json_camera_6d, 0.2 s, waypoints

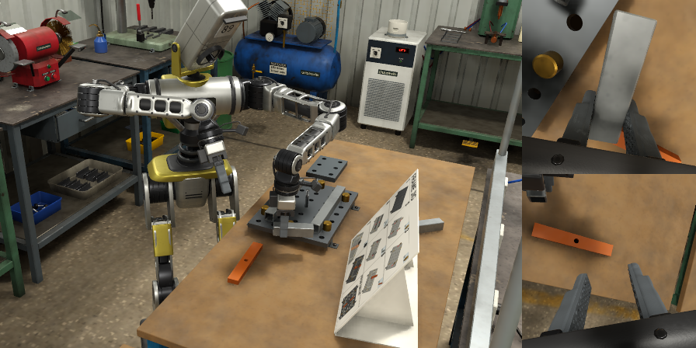R -92 36 1463, 27 96 7, 13 3 -99, 42. L 64 156 1591, -4 90 43, -2 43 -90, 30. Base. Camera 915, 4 -90 -44
{"right": {"position": [-0.092, 0.036, 1.463], "rotation": [0.953, -0.279, 0.115, 0.130, 0.033, -0.991], "gripper": 0.042}, "left": {"position": [0.064, 0.156, 1.591], "rotation": [0.999, 0.048, 0.003, -0.018, 0.431, -0.902], "gripper": 0.030}, "base": [0.000, 0.000, 0.000]}

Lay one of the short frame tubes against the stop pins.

{"right": {"position": [-0.092, 0.036, 1.463], "rotation": [0.954, -0.278, 0.115, 0.129, 0.032, -0.991], "gripper": 0.042}, "left": {"position": [0.070, 0.115, 1.638], "rotation": [0.972, 0.142, -0.188, -0.231, 0.420, -0.878], "gripper": 0.015}, "base": [0.000, 0.000, 0.000]}
